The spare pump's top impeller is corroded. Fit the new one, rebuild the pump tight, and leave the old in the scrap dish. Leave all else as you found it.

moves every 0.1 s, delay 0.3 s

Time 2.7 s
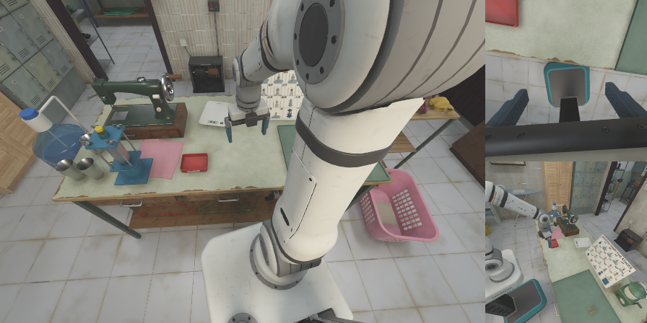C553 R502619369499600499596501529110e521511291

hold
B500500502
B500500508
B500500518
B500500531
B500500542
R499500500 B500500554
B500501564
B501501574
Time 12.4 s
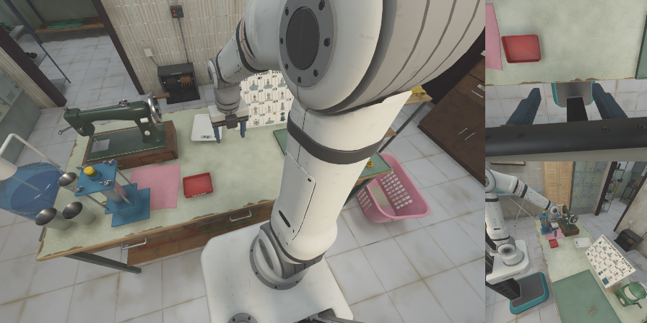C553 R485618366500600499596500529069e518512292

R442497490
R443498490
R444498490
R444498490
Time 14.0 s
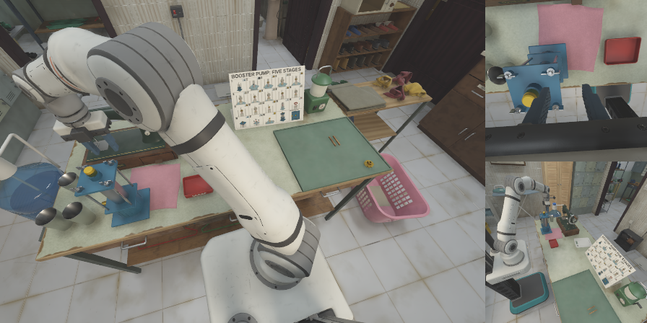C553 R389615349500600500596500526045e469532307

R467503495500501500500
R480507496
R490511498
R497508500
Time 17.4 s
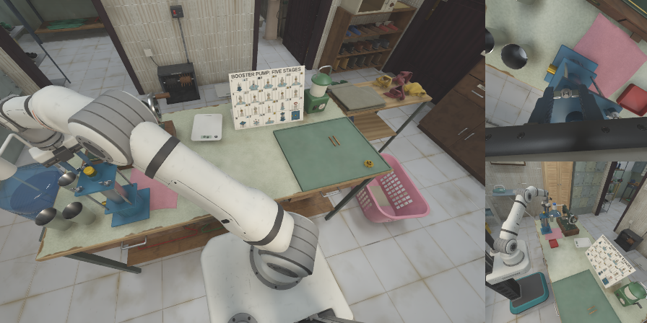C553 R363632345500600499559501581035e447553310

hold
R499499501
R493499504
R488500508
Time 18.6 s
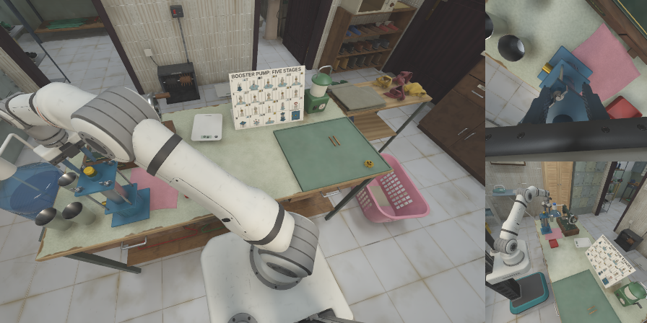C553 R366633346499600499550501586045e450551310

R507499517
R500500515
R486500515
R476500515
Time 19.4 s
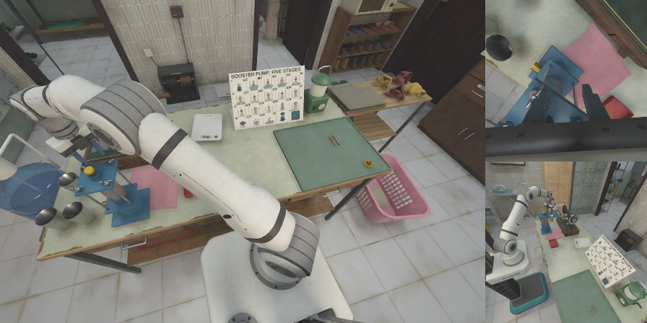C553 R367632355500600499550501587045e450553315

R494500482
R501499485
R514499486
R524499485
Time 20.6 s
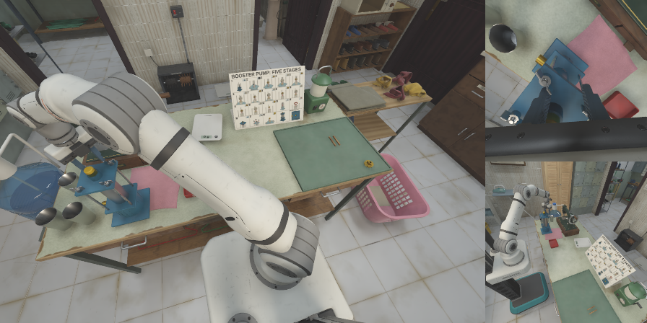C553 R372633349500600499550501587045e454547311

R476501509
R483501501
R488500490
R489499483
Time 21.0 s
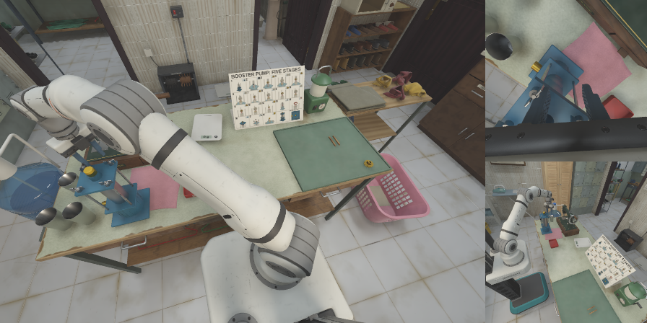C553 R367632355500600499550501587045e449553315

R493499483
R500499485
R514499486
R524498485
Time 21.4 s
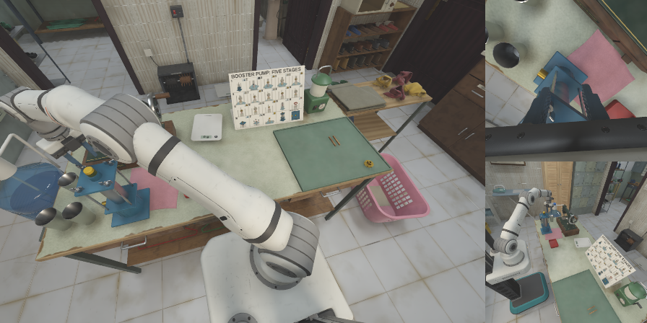C553 R361633352500600499550501587044e446558314

R524498490
R517498498
R512500510
R510500517
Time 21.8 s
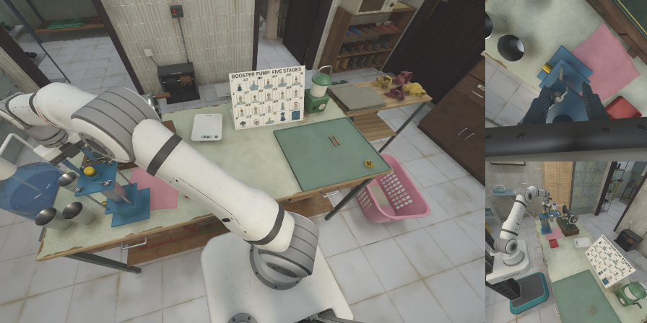C553 R366633346500600499550501586045e450551310

R506499518
R499500515
R486500515
R477500515
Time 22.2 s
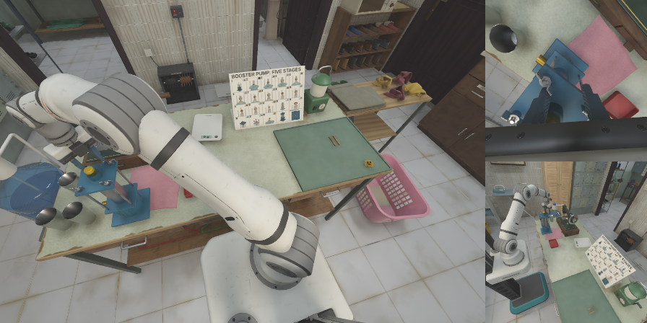C553 R371632349500600499550501587046e453547311

R477500510
R484500501
R489499489
R490499483
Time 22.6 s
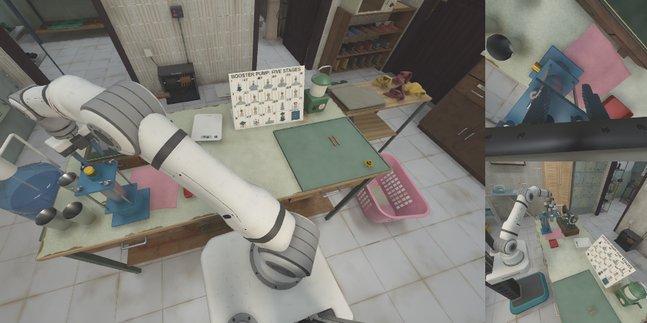C553 R367632355500600499550501587045e449554315

R494500482
R500500485
R504500491
R504499495
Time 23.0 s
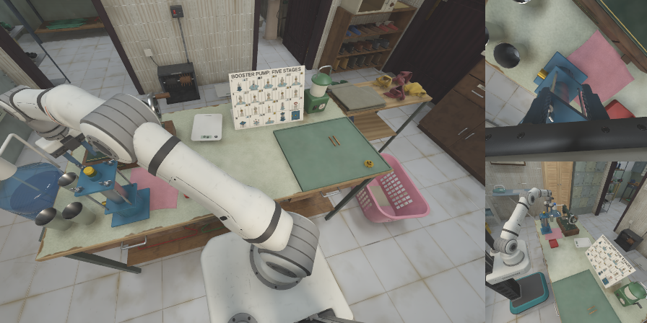C553 R361632353500600499550501587045e446558314

R499500494
R495500490
R500500490
R508501492
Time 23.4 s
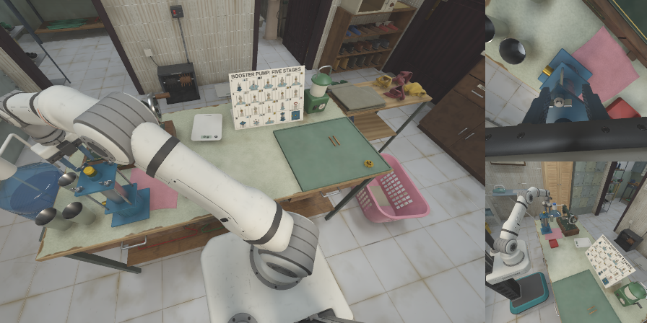C553 R362632348500600499550501587045e447555312

R508500497
R504499499
hold
R500500500
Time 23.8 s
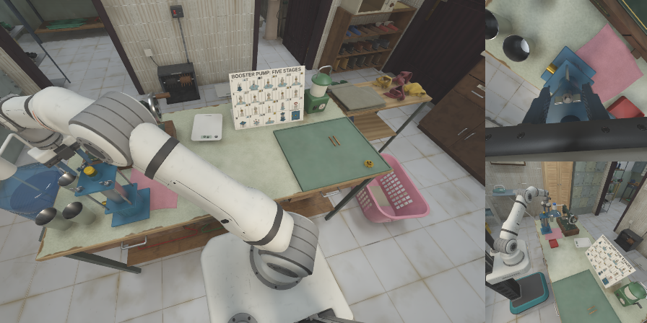C553 R362633345500600499550501587045e447554310

R500499500500500500460
R500500500500500500460
R500500500500500500460
R500500500500500500464
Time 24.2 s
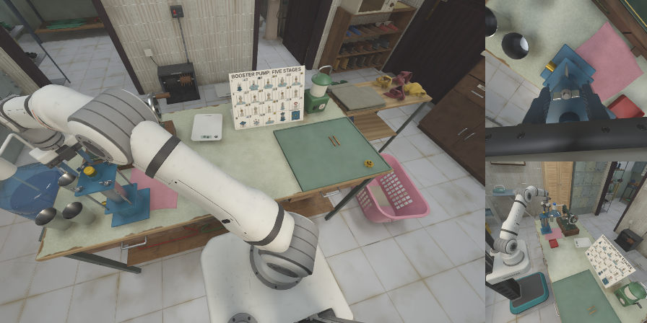C553 R363632344500600499550501587045e448553309

hold
R500498500
R500497500
R500495500
R500495500
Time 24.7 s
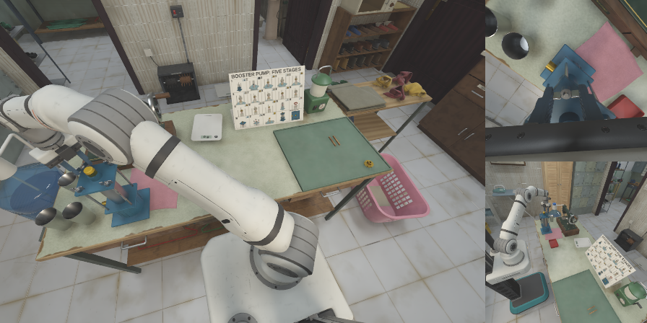C553 R363632344500600499550501587035e448553310

hold
hold
hold
R500491500
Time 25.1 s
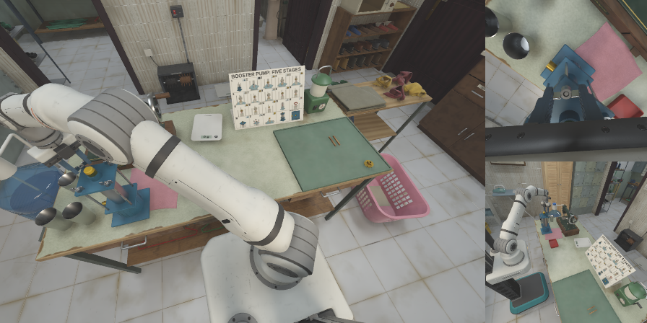C553 R363631344500600499550501587035e448552309

R500483500
R503480502
R508484505
R517489511
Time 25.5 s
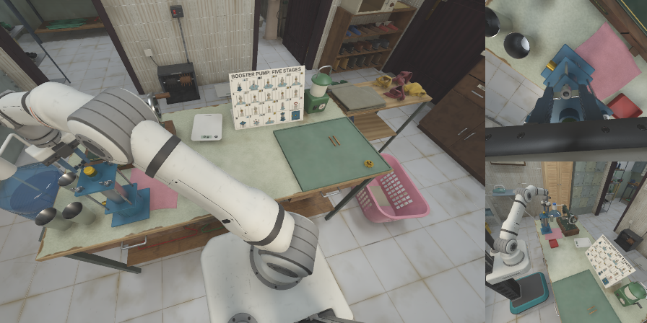C553 R363628344500600499550501587035e448552309

R526493517
R536496523
R543499527
R546505528
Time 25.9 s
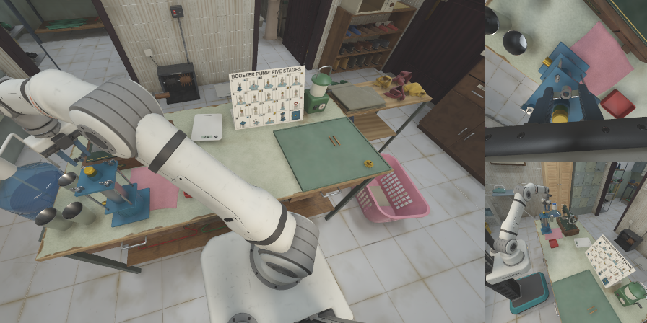C553 R368623348500600499550501587035e452548310

R546511528
R544519526
R541526524
R538533523
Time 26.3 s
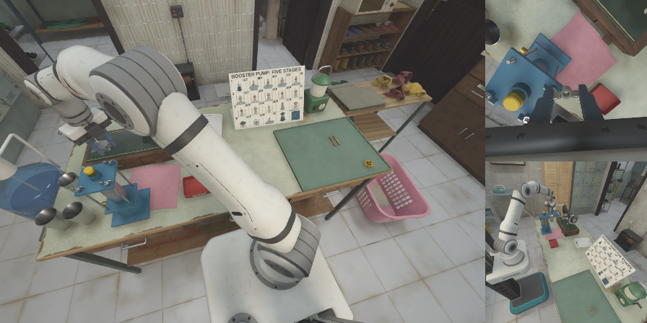C553 R388624361499600499550501587035e465537314

R535537523
R531540521
R529542518
R527544517
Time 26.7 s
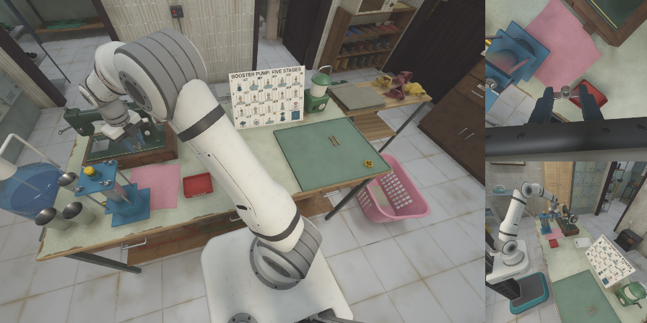C553 R402636370500600499550501587035e470536318

R527544517
R526546517
R526547516
R525548515
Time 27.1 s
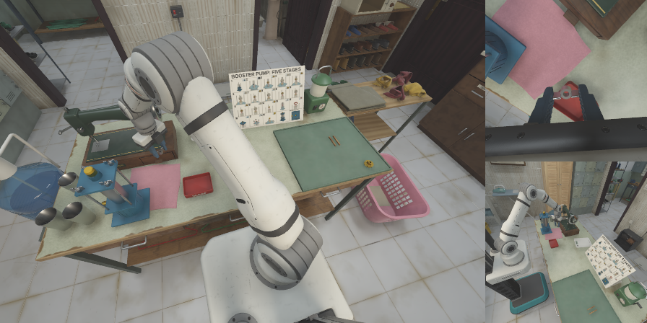C553 R415654378500600499550501587035e471539325

R525546515
R523543514
R520538512
R513532508
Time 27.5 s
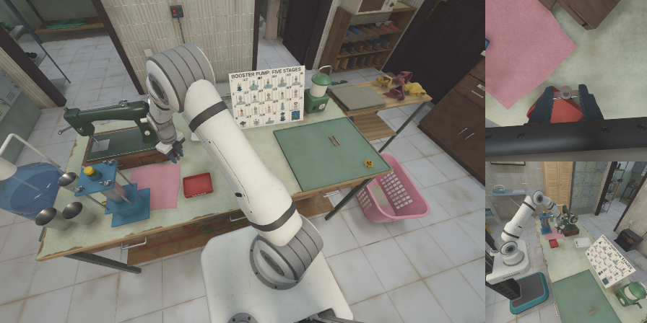C553 R425674384500600498550501587035e470547335

R508526504
R503520502
R501516501
R501512500
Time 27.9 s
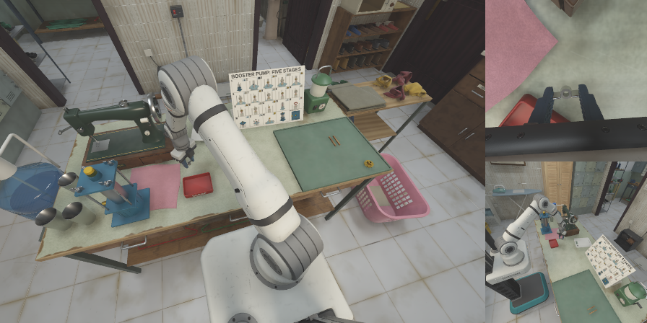C553 R432689389500600499550501587035e470556344

R501509499
R500506499
R500505499
R500503500
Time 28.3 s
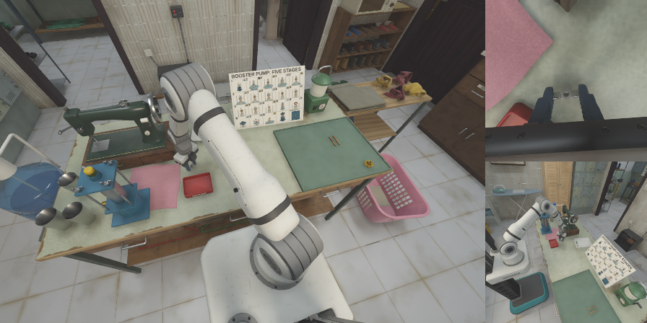C553 R433696389500600499550501587035e468561346

hold
hold
R500500500500500500514
R500500500500500500510
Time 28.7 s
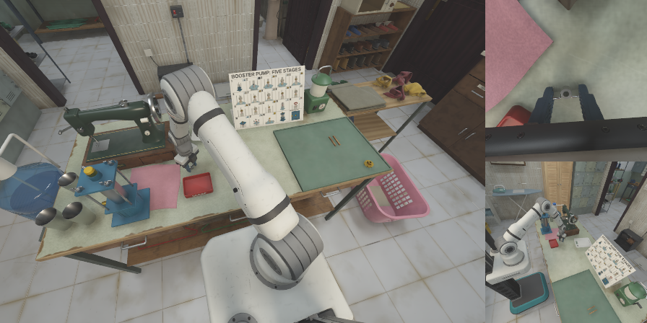C553 R433698389500600499550501587035e468563347

hold
hold
hold
hold
R500491500
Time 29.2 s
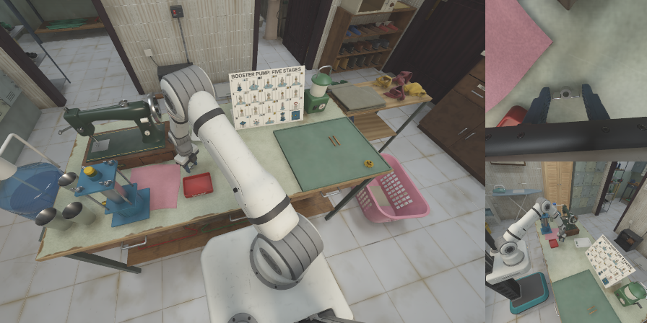C553 R433698389500600499550501587045e468563347

R500482500
R499471499500503500500
R497464497500506500500
R493456491500508500500
R489452484500509500500
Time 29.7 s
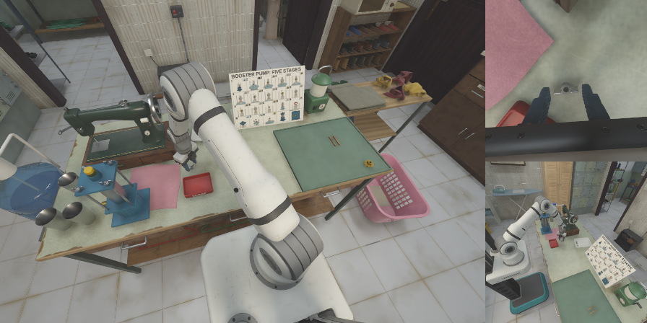C553 R433693389500600499550501586045e468560346

R486450480500509500500
R485451480500509500500
R485452480499509500500
R484452479499509500500
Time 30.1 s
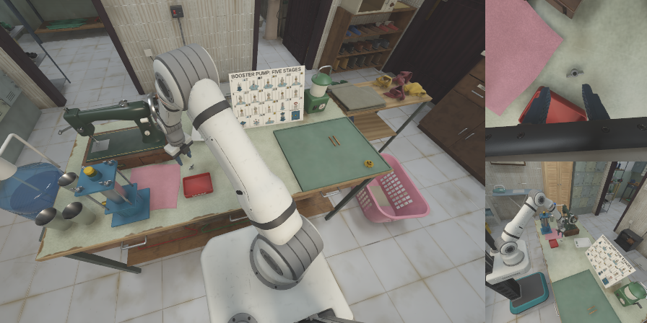C553 R430674385499600499560501580045e472548338

R483451478500509500500
R483452477500509499500
R483453477499509499500
R481454477499509500500
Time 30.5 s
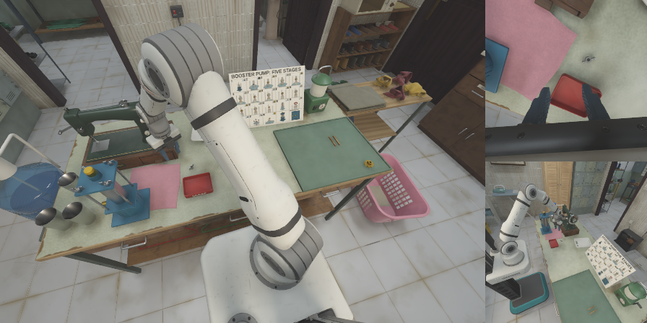C553 R424654376499600499570501571045e475537326

R479455475500509500500
R478457472500509500500
R475462468500509500500
R472469465499509500500
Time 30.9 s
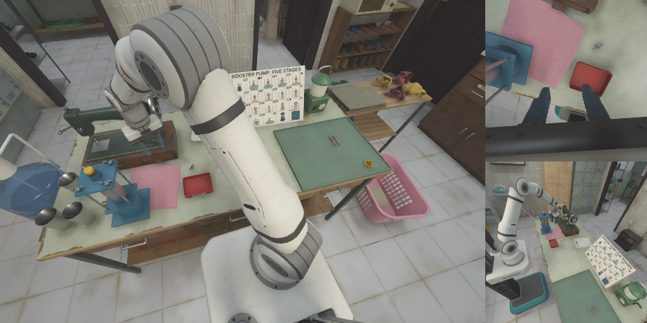C553 R416634366500600499579501561045e479529316

R469479461499509500500
R468489459500509500500
R469497459500509500500
R472501461500509501500
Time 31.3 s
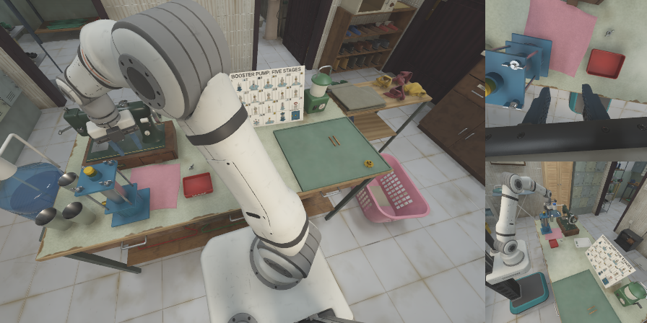C553 R405618352500600499587501550045e479525307

R478504468499509501500
R483506476499509500500
R490510487499509500500
R496513494500508500500
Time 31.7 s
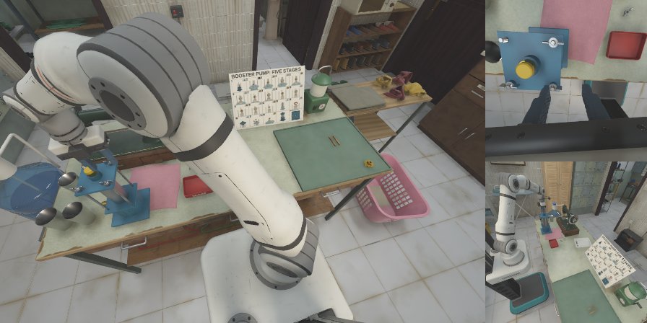C553 R393617335499600500593501538045e474527301

R499508498500505501500
hold
R500500500500501500500
hold
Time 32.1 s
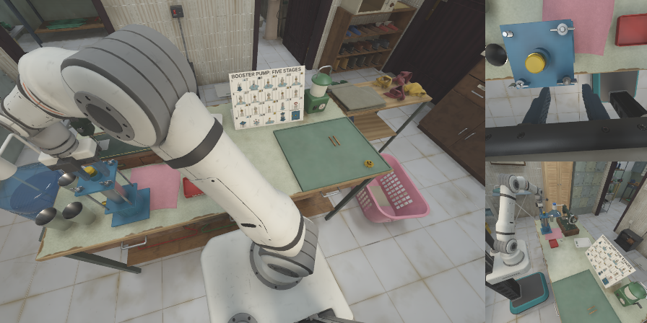C553 R390622330500600499597501526045e470528299

hold
R501506500500499500500
R501512500
R501515500
